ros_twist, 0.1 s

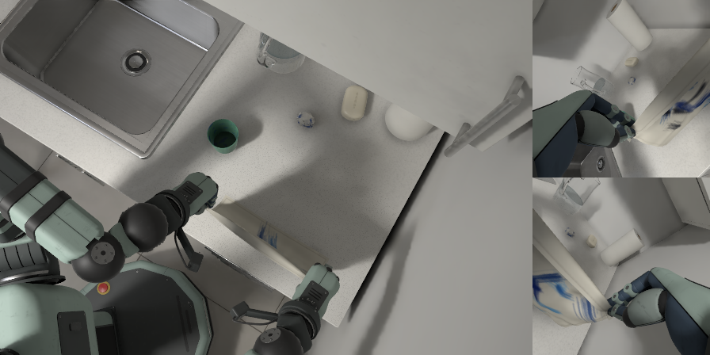R 579 22 1129, 19 9 -98, 73 65 20, 0, tips 11 33 104, 20 39 104, 6 42 105, -8 36 47. L 418 202 1130, 0 0 -100, -75 -66 0, 0, tips 12 -34 105, 20 -40 105, 5 -43 104, -8 -37 47. Camera 484 9 1963, 6 25 -97, 97 -24 0

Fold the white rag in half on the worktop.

right_twist: {linear: {x: 0.057, y: 0.052, z: 0.074}, angular: {x: 0.08, y: -0.16, z: -0.01}}
right_gripper: {position: 0.000}
right_thumb: {thumb_x: 0.000, thumb_y: 0.000, thumb_z: 0.000}
right_index: {index_x: 0.000, index_y: 0.000, index_z: 0.000}
right_middle: {middle_x: 0.000, middle_y: 0.000, middle_z: 0.000}
right_ring: {ring_x: 0.000, ring_y: 0.000, ring_z: 0.000}
left_twist: {linear: {x: 0.058, y: 0.046, z: 0.076}, angular: {x: 0.04, y: -0.15, z: 0.01}}
left_gripper: {position: 0.000}
left_thumb: {thumb_x: 0.000, thumb_y: 0.000, thumb_z: 0.000}
left_index: {index_x: 0.000, index_y: 0.000, index_z: 0.000}
left_middle: {middle_x: 0.000, middle_y: 0.000, middle_z: 0.000}
left_ring: {ring_x: 0.000, ring_y: 0.000, ring_z: 0.000}
